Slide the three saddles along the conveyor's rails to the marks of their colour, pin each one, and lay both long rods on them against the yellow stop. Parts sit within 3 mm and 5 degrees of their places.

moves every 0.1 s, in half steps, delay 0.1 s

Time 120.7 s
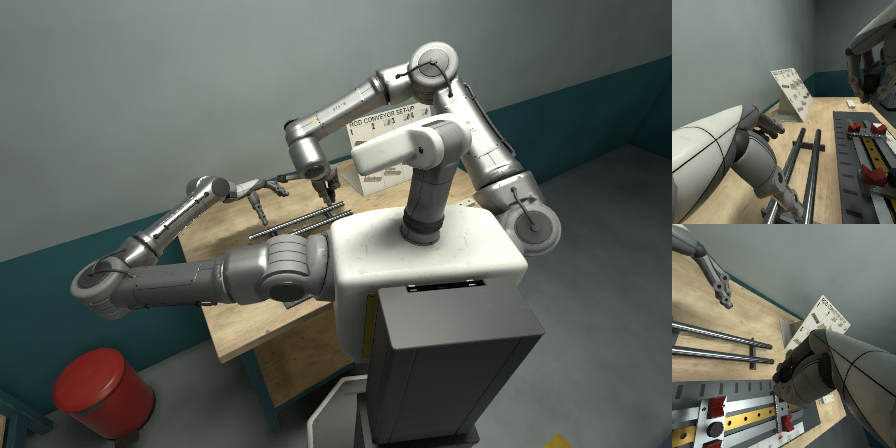C542 R494653446525597497515499599000t517542634i526557635m507556635r489547561e552562440 L448669459558582498460526412104t509510633i525388635m506387635r489387631e381640355

R527518500499530491500t497505498
R527518500499532491500t497506498i499496498
R530518499499532491500t497506498
R532518500497532491500t497505498i499496499
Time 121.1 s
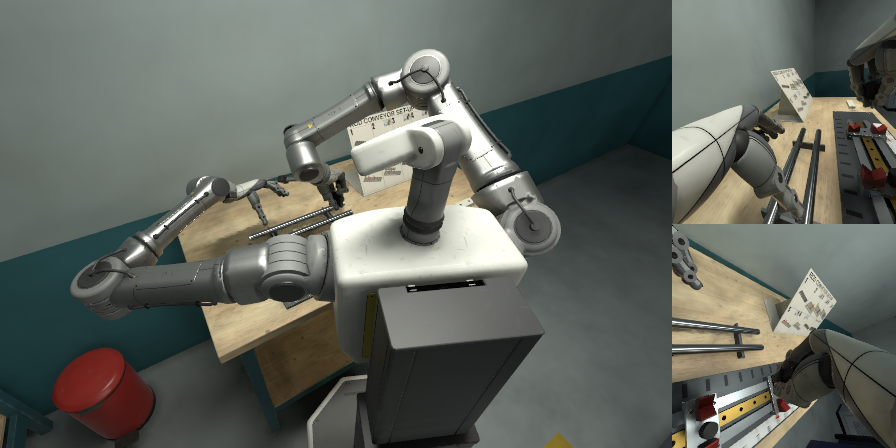C542 R499657446529595491535499594000t517542634i526557635m507556635r489546562e550565441 L448669459558582498460526412104t509510633i525388635m506387635r489387631e381640355

R530518499497532491500t497505498
R528518498499532491500t497505498m500498499
R528518497498530493500t497505498
R530518497498530493500t497506499e497522510
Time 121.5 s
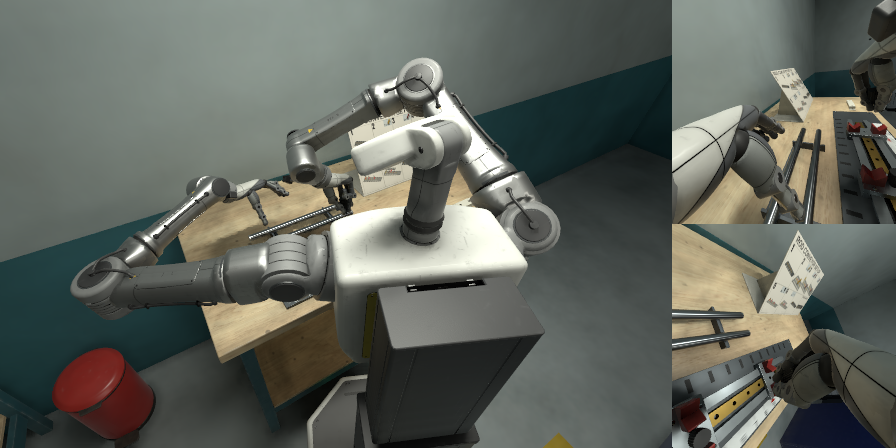C542 R506662446531593481557497582000t517542634i526557635m507555635r489546562e549571444 L448669459558582498460526412104t509510633i525388635m506387635r489387631e381640355

R532518500497532491500t497506499m500499500
R530518499497532491500t497506499
R530516499499530491500t497506498
R530520499498530493500t497506498
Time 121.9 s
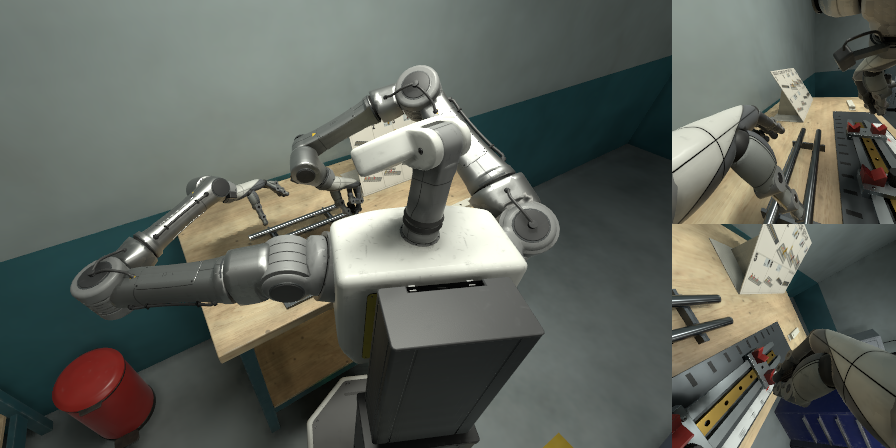C542 R512666446532591472574494567000t517542634i526557635m507556635r489546562e550576447 L448669459558582498460526412104t509510633i525388635m506387635r489387631e381640355

R530524499498530493500t497506498
R525540500498524493500t497506498
R517556499499516496500t497506498
R509564497499510497500t497506498m500498499
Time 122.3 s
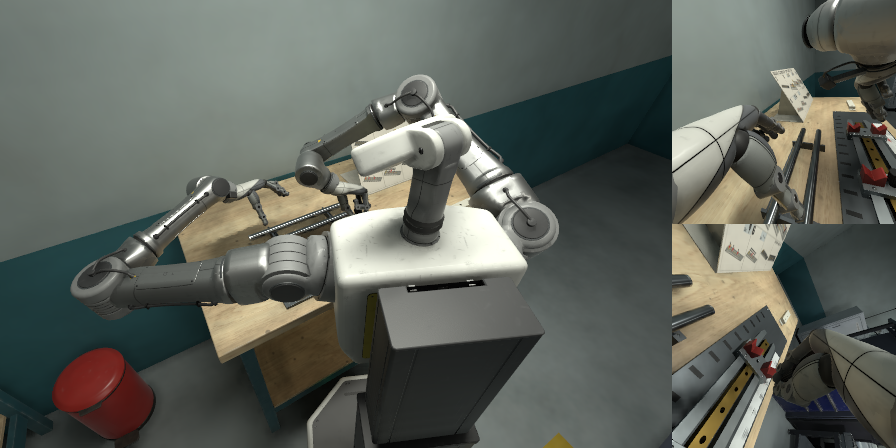C542 R516672446530589466584492554000t517542634i526557635m507556635r489546562e551581450 L448669459558582498460526412104t509510633i525388635m506387635r489387631e381640355

R503562497t497507497i499495498
R503556499t497508497m500497498r500500499
R503552497t497509497i498494498e483534501
R503542497t497507498m500498499r500501499
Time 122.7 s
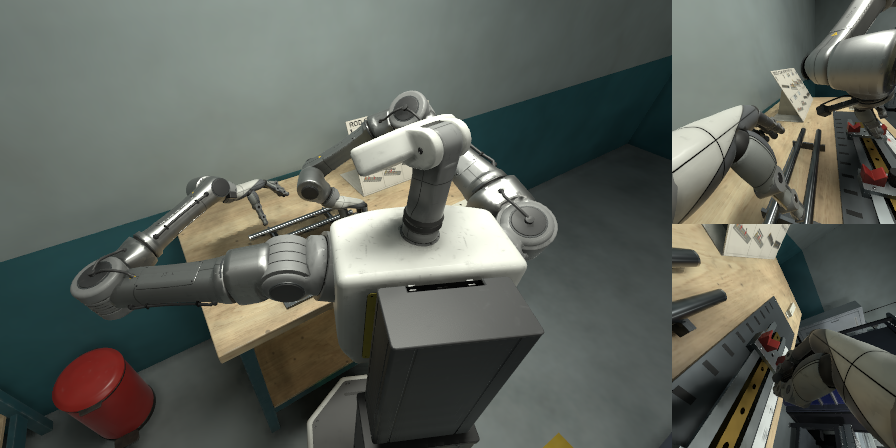C542 R517687446530588465586491551000t517543634i526557635m507555635r489546561e548593452 L448669459558582498460526412104t509510633i525388635m506387635r489387631e381640355

R501532498t497508497i498495498
R502518501t497508497i499495498
R503506499t497506498i499496498m500499499
Rt497505499
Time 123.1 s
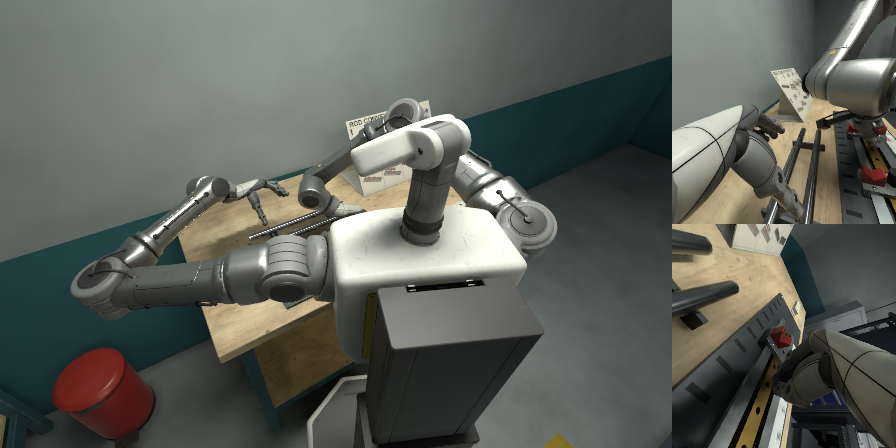C542 R516691446530589465586491551000t517543634i526557635m507555635r489547561e547596452 L448669459558582498460526412104t509510633i525388635m506387635r489387631e381640355

Rt497505499r500499501
Rt497506498i499496499m500499500
R503490497503500503500t497506498
R503478497508500507500t497506498
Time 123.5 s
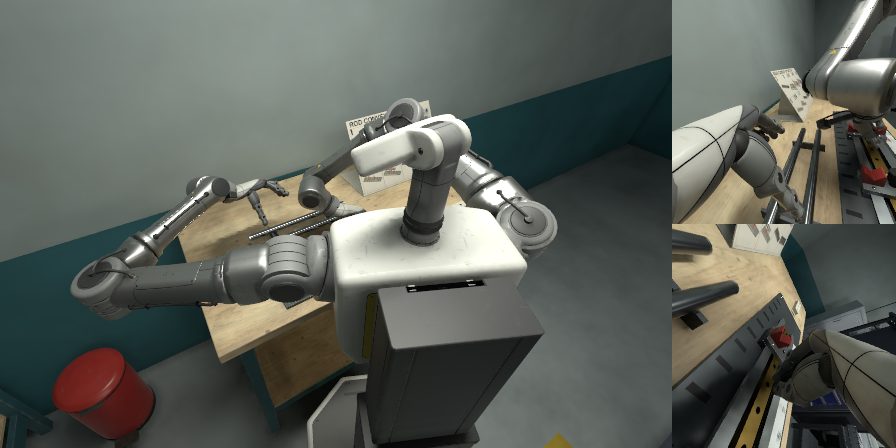C542 R516691445529589465586492551000t517543634i526557635m507556635r489546561e547595452 L448669459558582498460526412104t509510633i525388635m506387635r489387631e381640355

R505468497511500510500t497506498
R506464496513500511500t497506498
R508462496515498513500t497506498
R511464499515498513500t497506498
